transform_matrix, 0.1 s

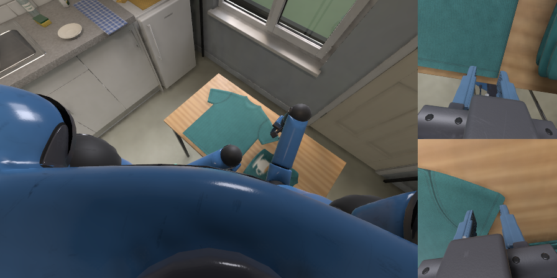R 468 -274 893, 6 -3 -100, -51 -86 0, 40. L 247 -44 892, 6 -4 -100, -51 -86 0, 36. Base. Camera 85 12 1620, 36 8 -93, 21 -98 0
right matrix: 0.857 -0.511 0.060 0.468 -0.510 -0.859 -0.033 -0.274 0.068 -0.002 -0.998 0.893; gripper: 0.040
left matrix: 0.858 -0.510 0.059 0.247 -0.508 -0.860 -0.038 -0.044 0.070 0.003 -0.998 0.892; gripper: 0.036
base: 0.000 0.000 0.000

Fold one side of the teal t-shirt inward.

right matrix: 0.853 -0.519 0.049 0.468 -0.518 -0.855 -0.027 -0.275 0.056 -0.002 -0.998 0.884
left matrix: 0.859 -0.510 0.052 0.246 -0.509 -0.860 -0.029 -0.045 0.060 -0.002 -0.998 0.885
